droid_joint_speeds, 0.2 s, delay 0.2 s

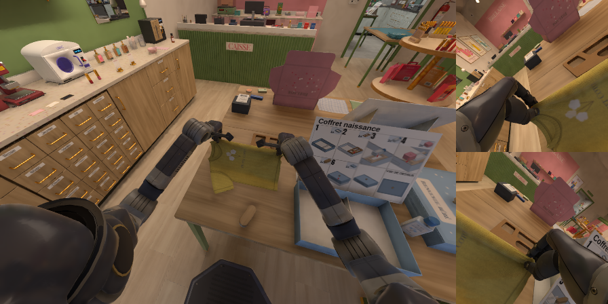R joints 19 43 -53 92 3 -77 41, 607 -83 130, 26 0 -97, 97 -1 26, 0, tips 16 32 124, 21 46 124, 3 44 124, -12 47 122, -28 49 109. L joints 38 43 -54 95 16 -70 25, 613 196 130, 25 0 -97, -97 2 -25, 0, tips 15 -35 125, 21 -50 126, 7 -50 126, -12 -47 122, -28 -49 109. Torso joints 581. Base. Head 14 48. Camera 111 20 621, 65 17 -74, 25 -97 0

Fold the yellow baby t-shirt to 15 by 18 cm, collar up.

[-0.03, 0.07, 0.04, 0.13, -0.18, 0.04, 0.07, 1.00, 0.000, 0.000, 0.000, 0.000, 0.000, 0.000, 0.000, 0.000, 0.000, 0.000, 0.000, 0.000, 0.000, 0.000, 0.000, -0.01, 0.05, 0.08, 0.17, -0.08, 0.05, 0.03, 1.00, 0.000, 0.000, 0.000, 0.000, 0.000, 0.000, 0.000, 0.000, 0.000, 0.000, 0.000, 0.000, 0.000, 0.000, 0.000, 0.000, 0.000, 0.000, 0.00, 0.00, 0.00]
